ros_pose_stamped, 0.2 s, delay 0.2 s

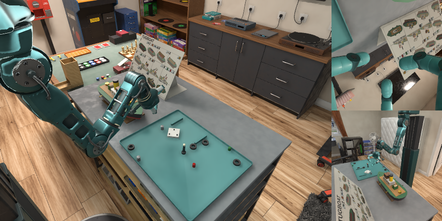R 551 129 1009, 70 50 -51, 22 53 82, 46, tips 0 -38 145, 26 15 137, -22 13 136. Base. Camera 42 -527 1586, 52 58 -63, 75 -67 0
pose: {position: {x: 0.5507, y: 0.1295, z: 1.0090}, orientation: {x: 0.275, y: 0.825, z: 0.400, w: 0.291}}
gripper: {position: 0.0460}
thumb: {thumb_x: 0.0000, thumb_y: -0.0385, thumb_z: 0.1451}
index: {index_x: 0.0256, index_y: 0.0148, index_z: 0.1369}
middle: {middle_x: -0.0224, middle_y: 0.0129, middle_z: 0.1364}
base: {forward: 0.0000, left: 0.0000, turn_left: 0.000}

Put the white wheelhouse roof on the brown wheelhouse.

pose: {position: {x: 0.5663, y: 0.0527, z: 0.9808}, orientation: {x: -0.093, y: 0.920, z: 0.282, w: 0.255}}
gripper: {position: 0.0233}
thumb: {thumb_x: 0.0000, thumb_y: -0.0248, thumb_z: 0.1367}
index: {index_x: 0.0161, index_y: 0.0096, index_z: 0.1363}
middle: {middle_x: -0.0137, middle_y: 0.0082, middle_z: 0.1367}
